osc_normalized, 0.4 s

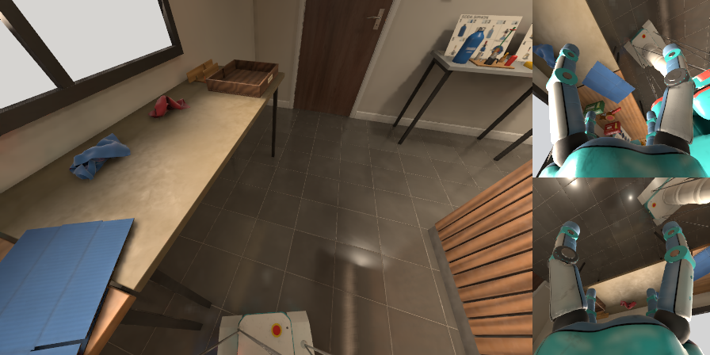R 472 -271 537, 0 0 -100, 0 100 0, 126, tips 0 -73 123, 72 0 123, 0 72 123, -72 0 123. L 405 117 606, 0 0 -100, 0 -100 0, 126, tips 0 73 123, 73 0 123, 0 -73 123, -73 0 123. Base. Head -3 48. Camera 158 -4 462, 67 -4 -75, -5 -100 0

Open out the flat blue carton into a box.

[-0.001, 0.000, 0.001, 0.000, 0.000, 0.000, -1.00, 0.000, 0.000, 0.000, 0.000, 0.000, 0.000, 0.000, 0.000, 0.000, 0.000, 0.000, 0.000, -0.001, 0.000, 0.000, 0.000, 0.000, 0.000, -1.00, 0.000, 0.000, 0.000, 0.000, 0.000, 0.000, 0.000, 0.000, 0.000, 0.000, 0.000, 0.000, 0.155, -0.015, 0.064, 0.000, 0.000]
